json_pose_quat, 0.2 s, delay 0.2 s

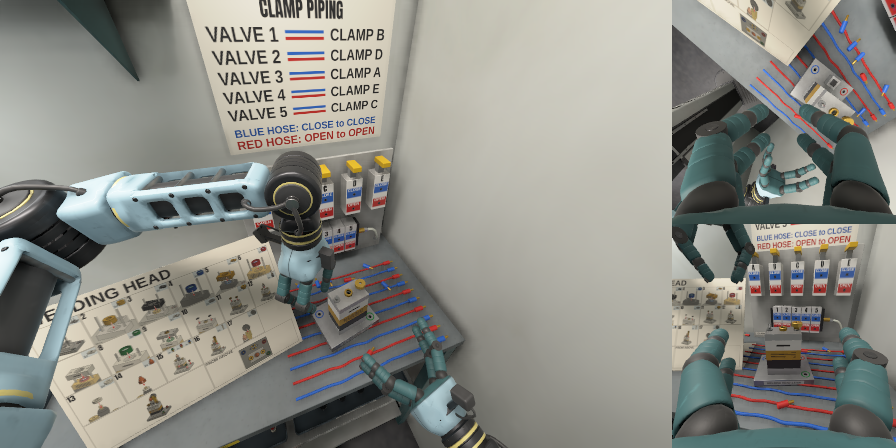R 357 -65 1011, 76 64 7, 64 -77 0, 112, tips 19 -66 131, 19 66 131, -19 66 131, -19 -66 131. L 384 102 1103, 0 -1 -100, 96 -28 0, 31, tips 19 23 131, 19 -24 131, -19 -24 131, -19 23 131. Base. Camera 137 14 1468, 77 12 -62, 16 -99 0
{"right": {"position": [0.357, -0.065, 1.011], "rotation": [0.250, -0.642, -0.233, -0.686], "gripper": 0.112, "thumb": [0.019, -0.066, 0.131], "index": [0.019, 0.066, 0.131], "middle": [-0.019, 0.066, 0.131], "ring": [-0.019, -0.066, 0.131]}, "left": {"position": [0.384, 0.102, 1.103], "rotation": [0.003, 0.800, 0.600, -0.002], "gripper": 0.031, "thumb": [0.019, 0.023, 0.131], "index": [0.019, -0.024, 0.131], "middle": [-0.019, -0.024, 0.131], "ring": [-0.019, 0.023, 0.131]}, "base": [0.000, 0.000, 0.000]}

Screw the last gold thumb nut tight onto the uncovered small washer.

{"left": {"position": [0.383, 0.103, 1.104], "rotation": [0.003, 0.796, 0.605, -0.002], "gripper": 0.034, "thumb": [0.019, 0.027, 0.132], "index": [0.019, -0.026, 0.132], "middle": [-0.019, -0.026, 0.132], "ring": [-0.019, 0.026, 0.132]}}
